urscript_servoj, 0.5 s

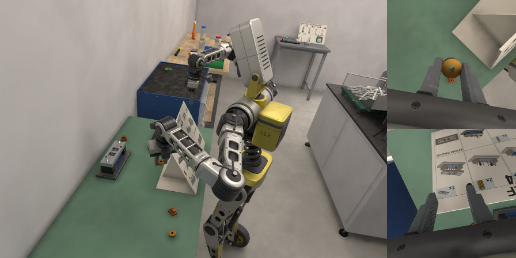R joints 120 15 -98 99 -61 86 -124, 366 5 303, 0 0 -100, -42 91 0, 44. L joints 99 120 -84 133 -79 89 -20, 239 414 221, 20 -13 -97, -57 -82 -1, 28. Torso joints 483. Base. Camera -248 1038 910, 41 -73 -55, -83 -54 9
servoj([2.1021, 0.2536, -1.7128, 1.7259, -1.0619, 1.4967, -2.1617]) # right
rq_move(154) # right
servoj([1.7233, 2.0945, -1.4713, 2.3294, -1.3843, 1.5601, -0.3577]) # left
rq_move(190) # left
set_torso([0.483])
set_base([0.000, 0.000, 0.0000])

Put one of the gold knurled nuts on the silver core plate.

servoj([2.1003, 0.2538, -1.7140, 1.7262, -1.0630, 1.4959, -2.1623]) # right
servoj([1.7551, 1.7771, -1.1568, 2.1282, -1.2048, 1.8520, -0.1779]) # left
rq_move(255) # left
set_base([0.000, 0.000, -0.0002])
